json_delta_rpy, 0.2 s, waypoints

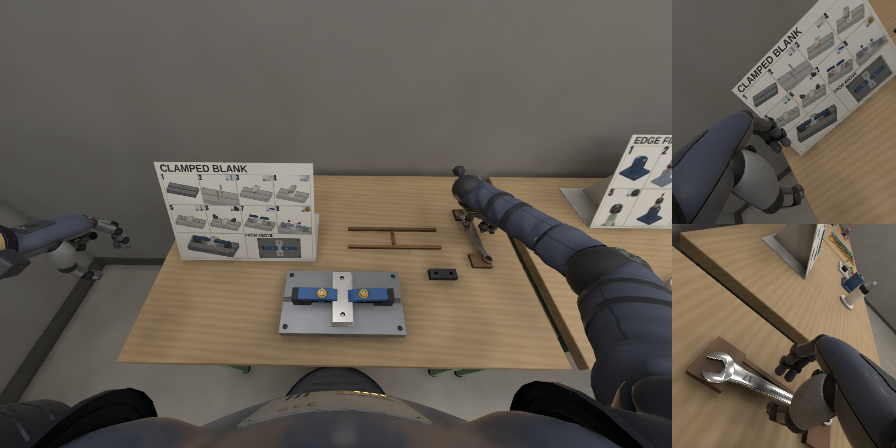R 575 -459 42, -1 -4 -100, 0 -100 4, 32, tips 15 23 124, 24 70 125, 6 71 126, -10 40 66, -21 39 60. L 351 430 272, 0 0 -100, -98 18 0, 49, tips 15 -15 124, 24 -78 125, 6 -79 125, -10 -40 66, -21 -39 60. Base. Camera 124 -1 680, 59 -1 -80, -1 -100 0

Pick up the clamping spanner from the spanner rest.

{"right": {"position": {"x": -0.9, "y": -3.0, "z": -15.1}, "rotation": {"roll": 0.0, "pitch": 0.0, "yaw": 5.5}, "thumb": {"thumb_x": 0.1, "thumb_y": -0.3, "thumb_z": 0.0}, "index": {"index_x": 0.1, "index_y": 0.5, "index_z": 0.1}, "middle": {"middle_x": 0.0, "middle_y": -0.1, "middle_z": 0.0}, "ring": {"ring_x": -0.1, "ring_y": 0.2, "ring_z": -0.4}, "little": {"little_x": 0.2, "little_y": -0.1, "little_z": 0.0}}, "left": {"position": {"x": -0.1, "y": 0.0, "z": 0.0}, "rotation": {"roll": 0.0, "pitch": 0.0, "yaw": -0.1}, "thumb": {"thumb_x": 0.1, "thumb_y": -0.1, "thumb_z": 0.0}, "index": {"index_x": -0.1, "index_y": 0.0, "index_z": -0.1}, "middle": {"middle_x": -0.1, "middle_y": 0.2, "middle_z": 0.0}, "ring": {"ring_x": 0.0, "ring_y": -0.1, "ring_z": -0.5}, "little": {"little_x": 0.2, "little_y": 0.2, "little_z": 0.2}}}
